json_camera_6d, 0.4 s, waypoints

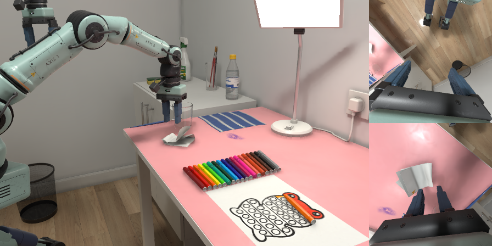R -43 -15 1138, 3 95 32, -91 -11 40, 33. L -483 -263 1098, 3 95 32, -93 -9 35, 94. Camera 425, -3 -95 -32
{"right": {"position": [-0.043, -0.015, 1.138], "rotation": [-0.416, 0.306, -0.856, -0.909, -0.111, 0.402], "gripper": 0.033}, "left": {"position": [-0.483, -0.263, 1.098], "rotation": [-0.366, 0.309, -0.878, -0.930, -0.093, 0.355], "gripper": 0.094}}

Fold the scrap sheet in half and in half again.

{"right": {"position": [-0.024, 0.033, 1.144], "rotation": [-0.416, 0.306, -0.856, -0.909, -0.110, 0.402], "gripper": 0.033}, "left": {"position": [-0.482, -0.263, 1.098], "rotation": [-0.366, 0.309, -0.878, -0.930, -0.094, 0.355], "gripper": 0.094}}
